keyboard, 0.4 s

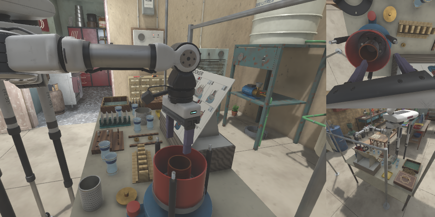R 45 244 396, 0 100 0, -47 -1 88, 78. Base. Camera 471, 1 35 94, 100 -2 0

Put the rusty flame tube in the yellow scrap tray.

> d1 f9 s33 e1
